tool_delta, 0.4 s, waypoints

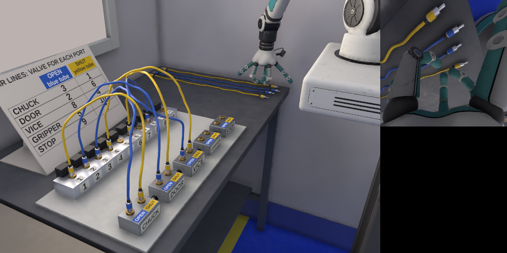R 309 533 1384, -2 100 0, -41 -1 -91, 22, tips 0 -19 132, 112 -36 129, 11 15 132, -11 15 132, -113 -36 129. Base. Camera 1442, 0 47 88, 100 1 0

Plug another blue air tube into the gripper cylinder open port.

R505497548501502498499t500500501i500500500m500500500r500501500l499499499 B500500500
